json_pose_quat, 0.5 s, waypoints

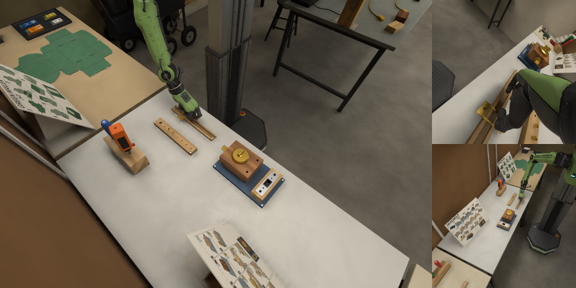R 65 -457 33, -11 -8 -99, 98 18 -13, 24, tips 16 20 106, 17 74 107, 6 44 74, -10 40 66. Base. Camera 610 -843 806, -38 39 -84, 71 70 1
{"arm": {"position": [0.065, -0.457, 0.033], "rotation": [0.019, -0.638, -0.767, 0.066], "gripper": 0.024, "thumb": [0.016, 0.020, 0.106], "index": [0.017, 0.074, 0.107], "middle": [0.006, 0.044, 0.074], "ring": [-0.010, 0.040, 0.066]}, "base": [0.000, 0.000, 0.000]}

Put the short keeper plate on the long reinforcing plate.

{"arm": {"position": [0.034, -0.461, 0.025], "rotation": [0.033, -0.694, -0.718, -0.048], "index": [0.017, 0.075, 0.107], "middle": [0.006, 0.043, 0.074], "ring": [-0.010, 0.041, 0.066]}}
